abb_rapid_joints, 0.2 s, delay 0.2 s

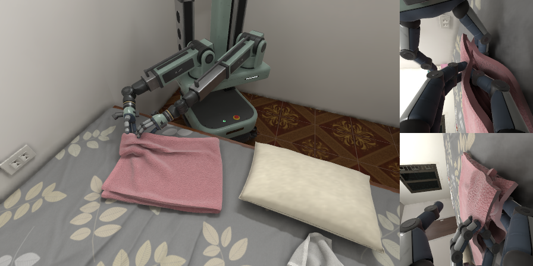R joints 79 76 39 76 -64 83, 362 -659 84, 93 -20 -31, -30 6 -95, 86, tips 0 -52 146, 12 51 147, -12 51 147. L joints -65 78 207 -108 13 105, 360 -615 70, 20 -94 -27, -6 27 -96, 0, tips 0 8 146, 12 -5 147, -12 -7 148. Torso joints 193. Camera 1068 -612 775, -63 28 -73, 39 92 1
T_ROB_R: MoveAbsJ [79.0,76.5,39.4,76.4,-64.0,83.0], vmax, fine, tool0;
T_ROB_R: g_MoveTo 85.7;
T_ROB_R: Set_thumb [0.0,-51.8,145.7];
T_ROB_R: Set_index [11.5,50.6,146.8];
T_ROB_R: Set_middle [-11.5,51.4,147.0];
T_ROB_L: MoveAbsJ [-64.8,78.0,207.0,-107.7,13.2,104.7], vmax, fine, tool0;
T_ROB_L: g_MoveTo 0.0;
T_ROB_L: Set_thumb [0.0,8.0,145.5];
T_ROB_L: Set_index [11.5,-4.8,146.9];
T_ROB_L: Set_middle [-11.5,-7.4,147.7];
Set_torso [193.0];

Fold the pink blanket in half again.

T_ROB_R: MoveAbsJ [79.0,76.8,39.0,76.3,-64.0,83.3], vmax, fine, tool0;
T_ROB_R: g_MoveTo 87.9;
T_ROB_R: Set_thumb [0.0,-52.8,145.6];
T_ROB_R: Set_index [11.5,51.6,146.7];
T_ROB_R: Set_middle [-11.5,52.4,146.9];
T_ROB_L: MoveAbsJ [-64.5,75.3,205.3,-59.9,15.4,57.3], vmax, fine, tool0;
T_ROB_L: Set_thumb [0.0,-20.4,127.9];
T_ROB_L: Set_index [11.5,17.4,133.8];
T_ROB_L: Set_middle [-11.5,17.5,134.4];
